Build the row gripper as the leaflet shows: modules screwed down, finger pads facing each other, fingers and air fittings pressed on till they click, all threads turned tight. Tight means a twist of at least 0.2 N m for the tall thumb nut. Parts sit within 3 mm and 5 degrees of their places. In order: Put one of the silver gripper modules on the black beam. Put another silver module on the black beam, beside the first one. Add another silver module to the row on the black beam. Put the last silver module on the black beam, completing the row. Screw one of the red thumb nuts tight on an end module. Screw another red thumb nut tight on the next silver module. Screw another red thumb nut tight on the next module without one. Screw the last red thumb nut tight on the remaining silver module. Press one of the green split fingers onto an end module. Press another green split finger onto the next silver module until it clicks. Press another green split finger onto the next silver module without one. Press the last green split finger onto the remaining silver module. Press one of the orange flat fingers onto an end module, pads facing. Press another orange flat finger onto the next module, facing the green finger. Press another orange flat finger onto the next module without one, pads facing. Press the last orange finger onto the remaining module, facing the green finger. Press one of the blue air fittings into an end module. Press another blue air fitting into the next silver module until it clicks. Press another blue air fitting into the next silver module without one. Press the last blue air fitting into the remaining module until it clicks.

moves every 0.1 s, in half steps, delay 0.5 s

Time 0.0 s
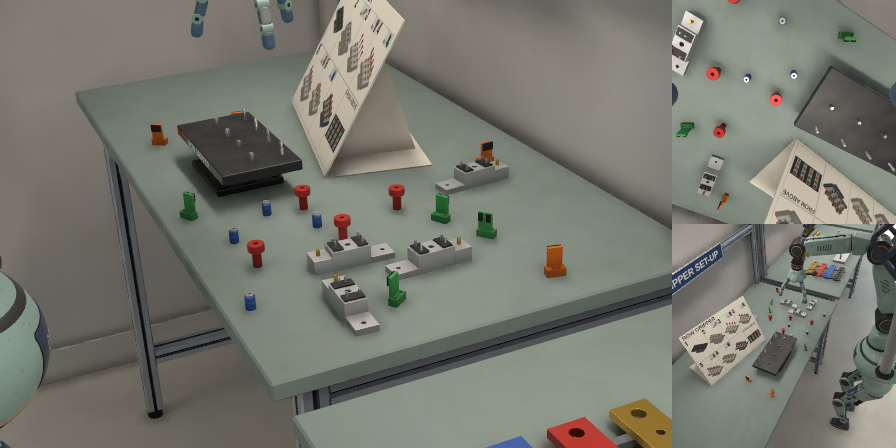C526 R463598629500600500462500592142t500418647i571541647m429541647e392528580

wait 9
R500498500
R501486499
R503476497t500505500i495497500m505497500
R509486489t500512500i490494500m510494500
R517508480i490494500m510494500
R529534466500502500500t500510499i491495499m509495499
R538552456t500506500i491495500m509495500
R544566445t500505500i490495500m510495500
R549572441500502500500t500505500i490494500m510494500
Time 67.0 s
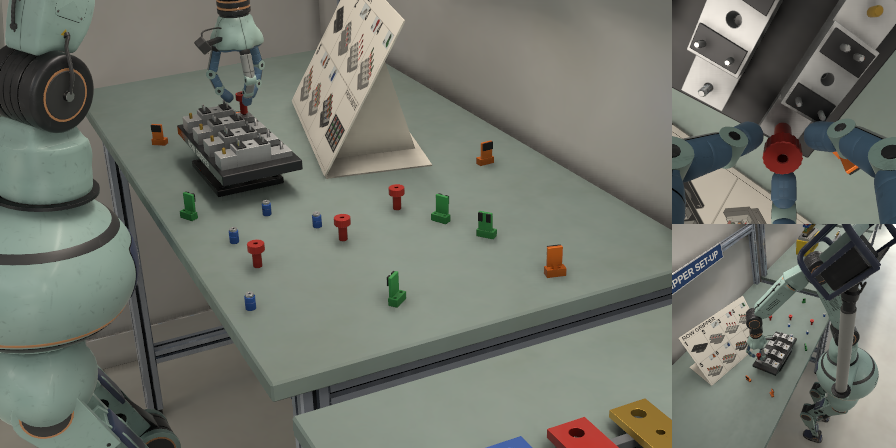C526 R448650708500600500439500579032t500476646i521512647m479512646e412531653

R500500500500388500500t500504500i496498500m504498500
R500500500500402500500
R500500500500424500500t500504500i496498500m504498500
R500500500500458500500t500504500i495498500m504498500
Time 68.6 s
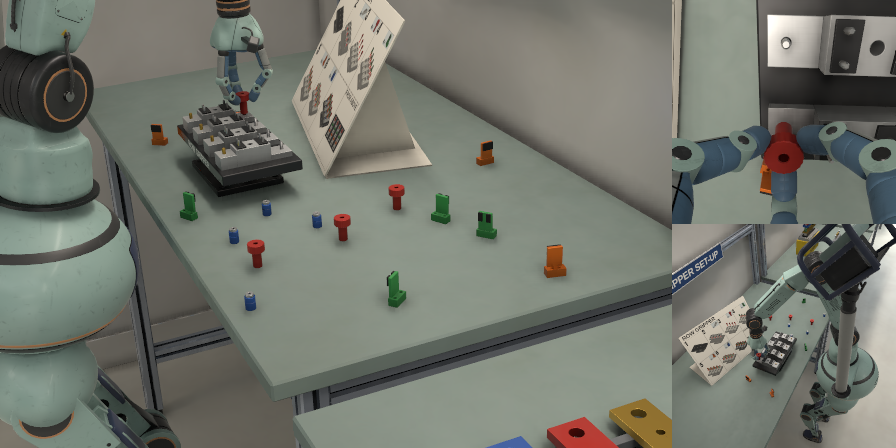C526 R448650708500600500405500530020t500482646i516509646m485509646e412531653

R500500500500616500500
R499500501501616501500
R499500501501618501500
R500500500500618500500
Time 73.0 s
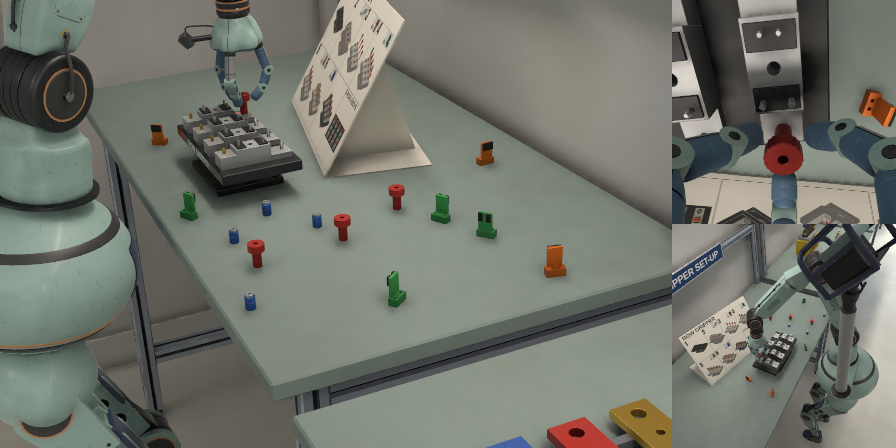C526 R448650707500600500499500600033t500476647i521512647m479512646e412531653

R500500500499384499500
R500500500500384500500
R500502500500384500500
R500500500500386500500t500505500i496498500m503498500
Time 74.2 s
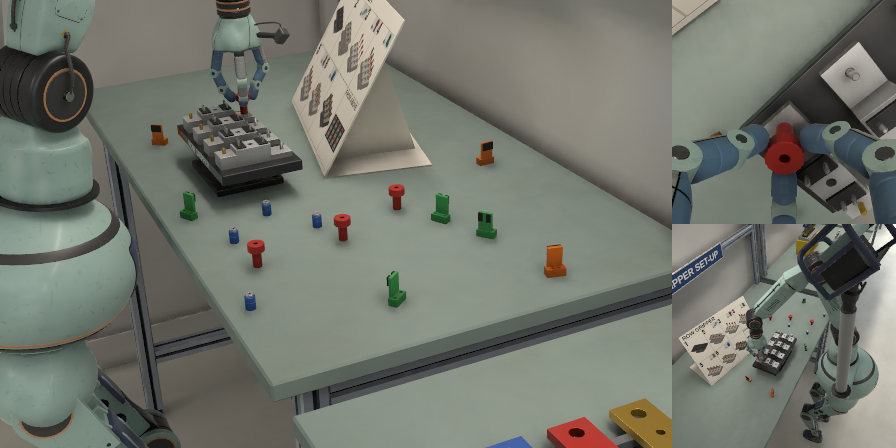C526 R448651708500600500426500432024t500480647i518510647m483510646e413531653

R500500500500616500500t500514494i481491490
R500500500500616500500m515490491
R497500500500616500500
R497500500500618500500m515489491
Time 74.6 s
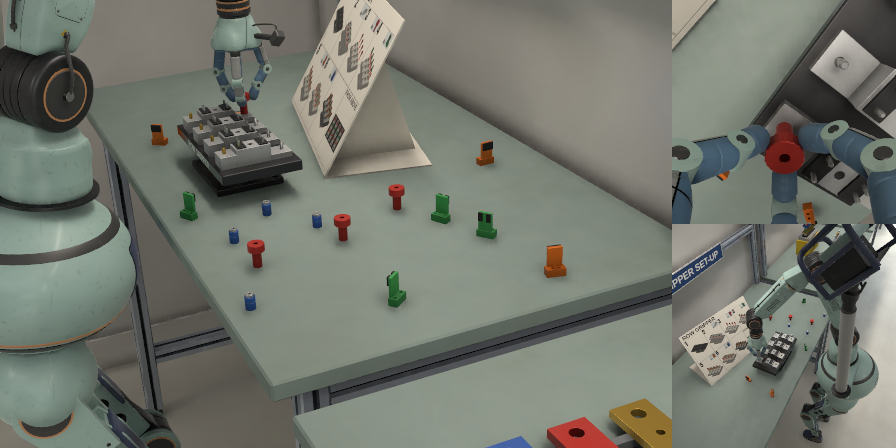C526 R448651708500600500406500467021t500482646i517509646m485510646e413531653

R500500500500616500500
R500500500500616500500
R499500501500616500500
R499500501501616501500
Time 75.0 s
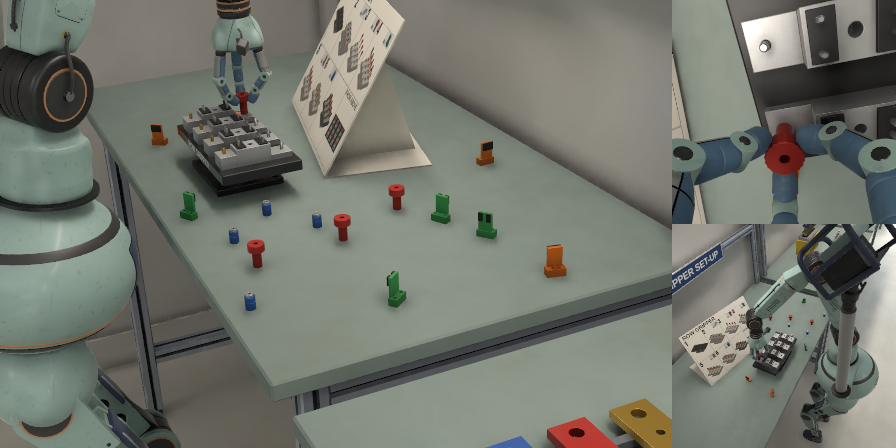C526 R448651707500600500414500551020t500482646i516508646m485509646e413531653

R500500500501616501500
R500500500500616500500
R499500501500618500500
R499500501500618500500
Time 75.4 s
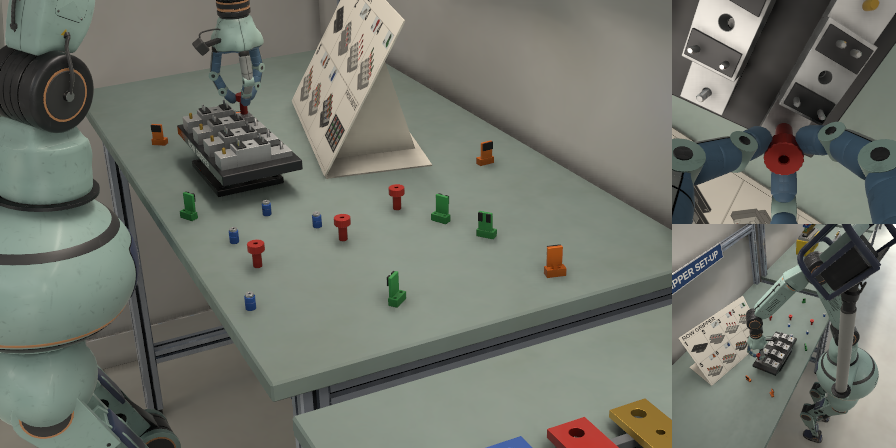C526 R448651707500600500484500599020t500482646i516508646m485509646e413531653

R500500500500616500500i483492491
R500500500500616500500
R499500501501616499500
R499500501501616499500
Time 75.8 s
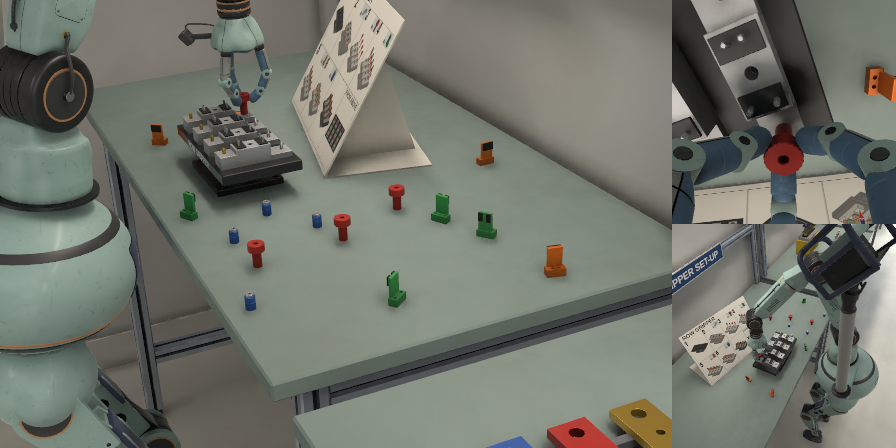C526 R448651707500600500565500576020t500482646i515509646m484509646e413531653

R500500500500616500500
R500500500500616500500
R500500500500616500500
R500500500500616500500
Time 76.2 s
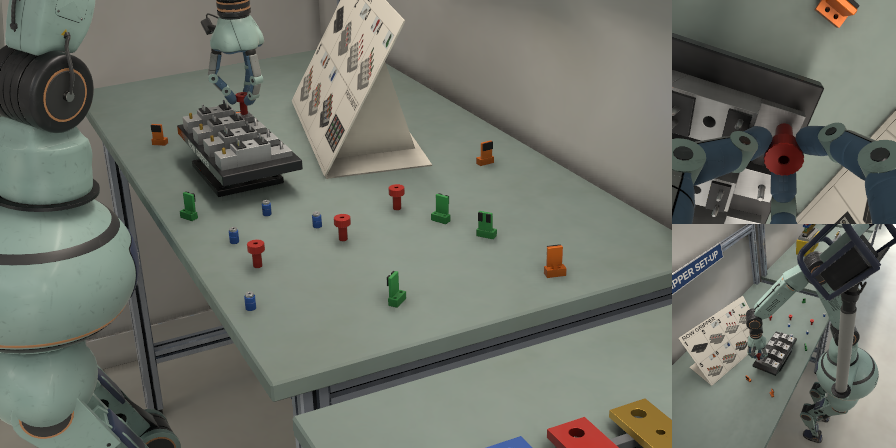C526 R448651707500600500600500499020t500482646i515509646m484509646e413531653

R500500500500618500500
R500500500500614500500t500510495i487493493m512492493
R500500500500598500500t500503499i495498498m504497498
R499500501500576500500t500499500i501501500m499500500
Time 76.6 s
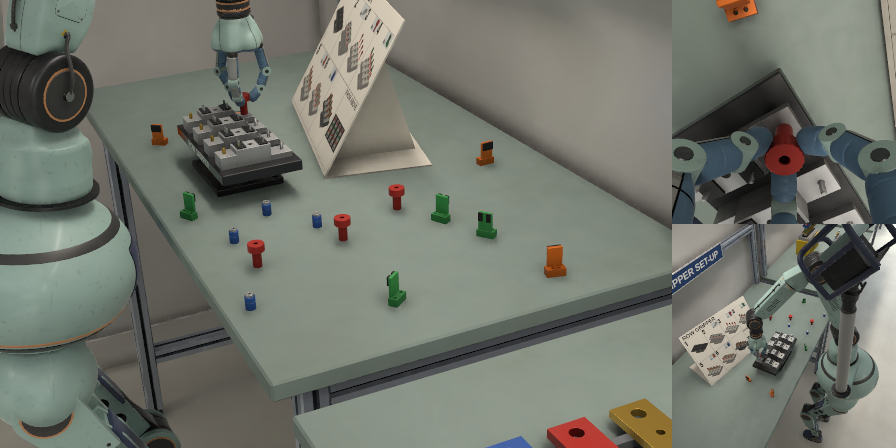C526 R448651707500600500564500423020t500483646i515509646m484509646e413531653

R499500501500544500500t500497500i502502500m497501500
Rt500495500i504502500m496502500
hold
hold
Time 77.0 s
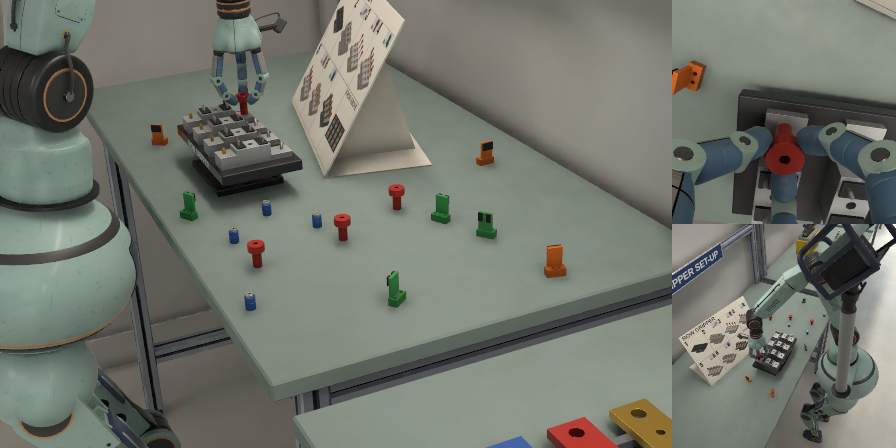C526 R448651707500600500487500401021t500482646i516509646m484509646e413531653

R499500499500470500500i501501500
R499500499500436500500m498501501
R500500500500410500500
R500500500500392500500
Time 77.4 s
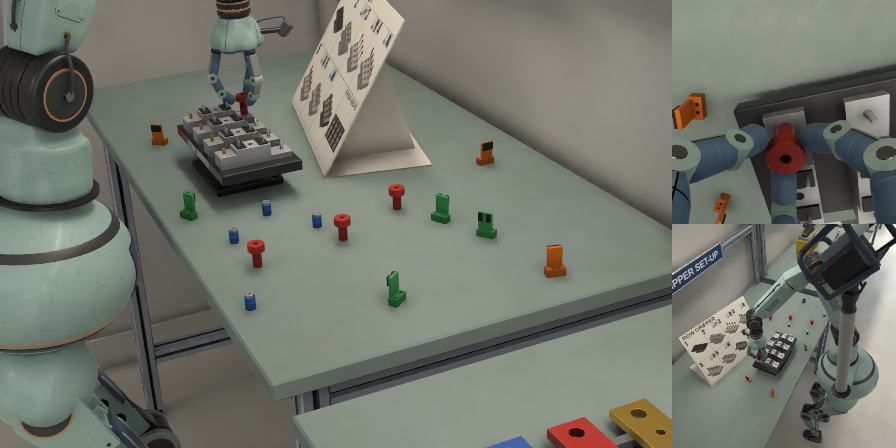C526 R448651708500600500468500405028t500478646i520511647m482511646e413531653

R501500499500386500500t500499500m499501500
R501500499501386499500m499502500
R500500500501384499500m499501500
R500500500500384500500i501500500
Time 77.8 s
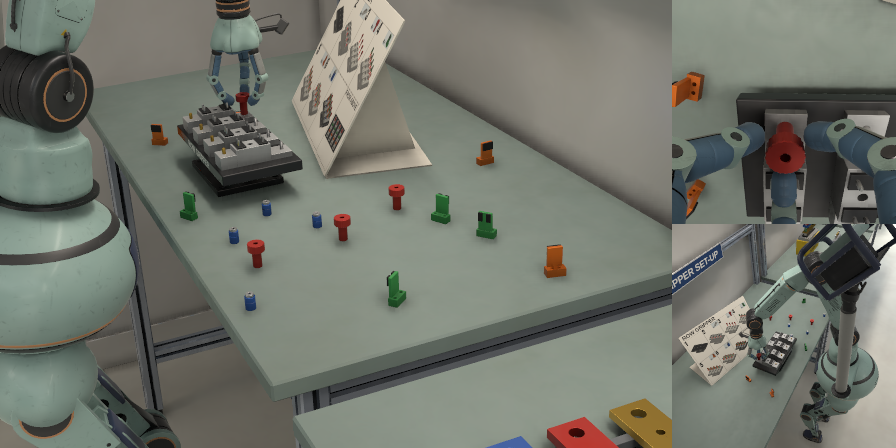C526 R448651708500600500509500400031t500477646i521512647m480511646e413531653

R500500500500382500500
R501500501500384500500
R500500500500384500500
R500500500500384500500
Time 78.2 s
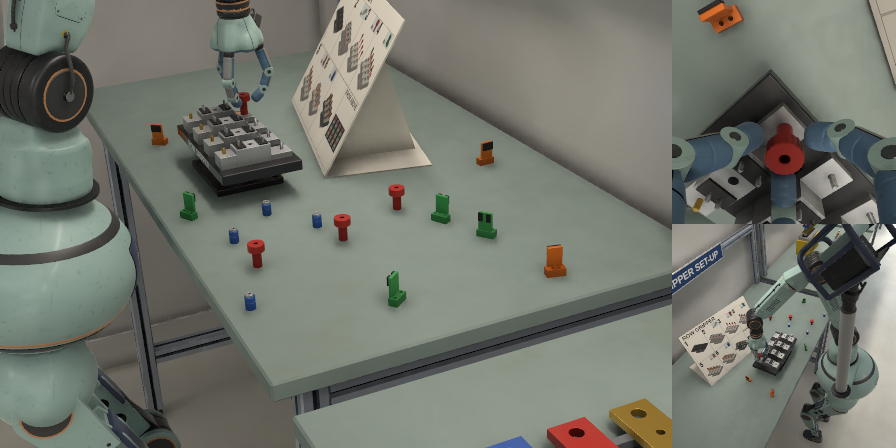C526 R448651707500600500582500442032t500476646i521512647m479512646e412531653

R500500500500384500500
R500500500499384499500
R500502500499384499500
R500500500500384500500
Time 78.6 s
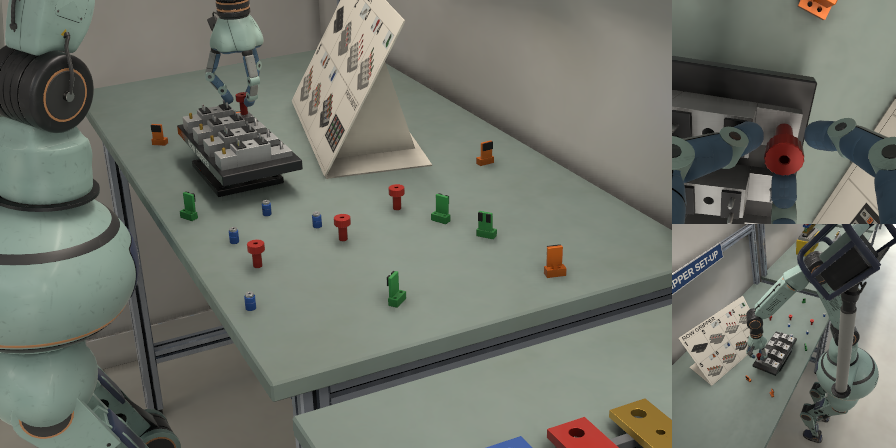C526 R448651707500600500596500526033t500476646i521512647m479512646e412531653

R500500500500384500500
R500500500500384500500
R500500500500384500500
R500500500499384499500
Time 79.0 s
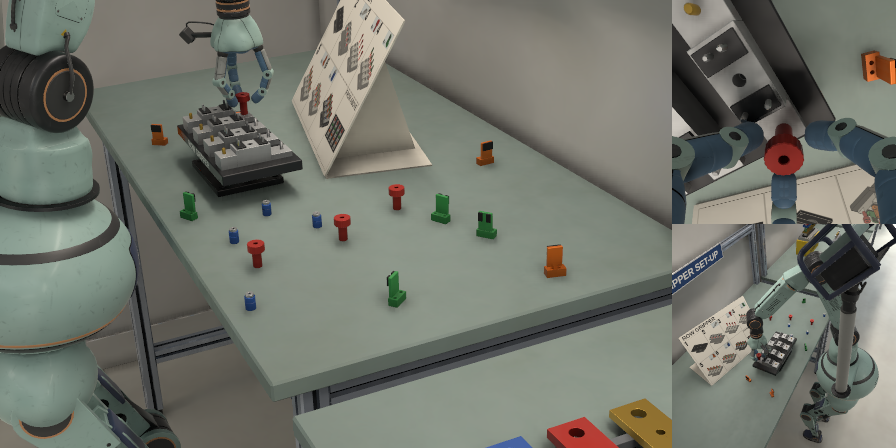C526 R448651707500600500542500591033t500476646i521512647m479512646e412531653

R500500500499384499500
R499502499500384500500
R500500500500384500500
R500500500499382499500
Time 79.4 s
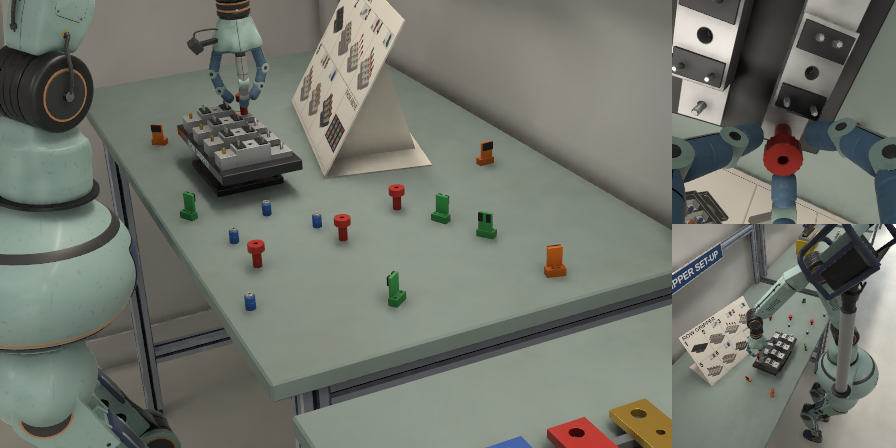C526 R448651707500600500457499590033t500476646i521512647m479512646e413531653

R499502499499384499500
R500500500500386500500t500505500i496498500m504498500
R500498500500402500500
R500500500500424500500i495498500m504498500
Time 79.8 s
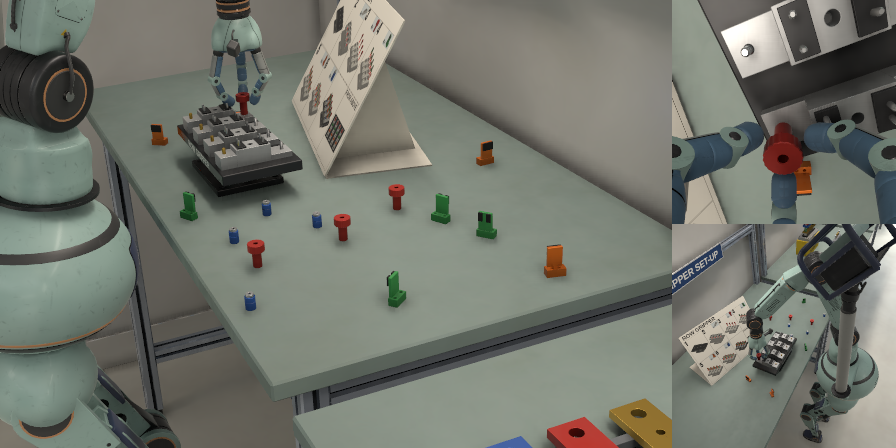C526 R448651708500600500403500525032t500476646i519512646m479512646e413531653

R500500500500458500500t500505500i496497500m504497500
R500500500500492500500t500499500i496497500m504497500
R500500500500530500500t500499500i500499500m504497500
R500500500500562500500t500506498i493496497m506497497
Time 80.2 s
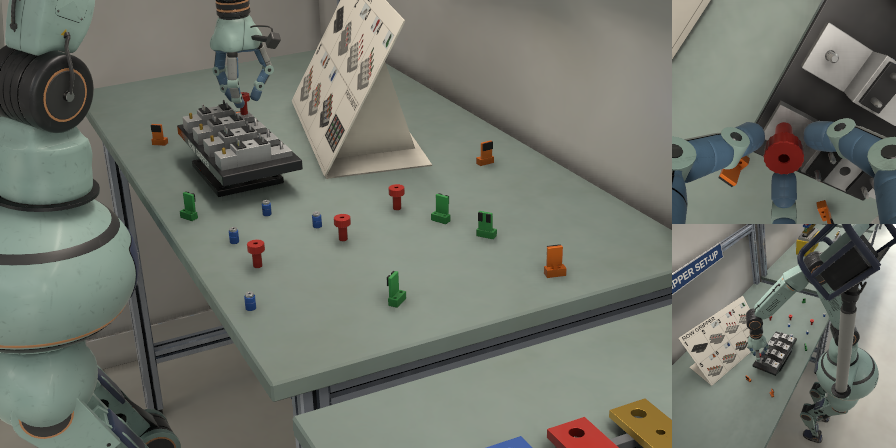C526 R448651707500600500416500446027t500479646i519511647m481511647e412531653

R500500500500590500500t500512495i487493493m512493493
R501502501500608500500t500515494i482491490m515490490
R500500500500614500500t500515493i481490489m517489489
R500500500500614500500m516489490
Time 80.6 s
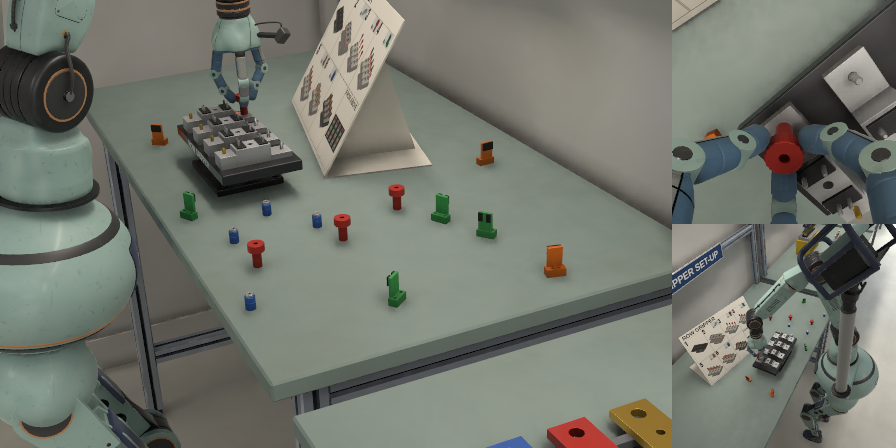C526 R448651707500600500421500439023t500479647i517509647m484509647e412531653

R500500500500616500500
R500500500500618500500i482491490
R500500500500616500500
R500500500500616500500
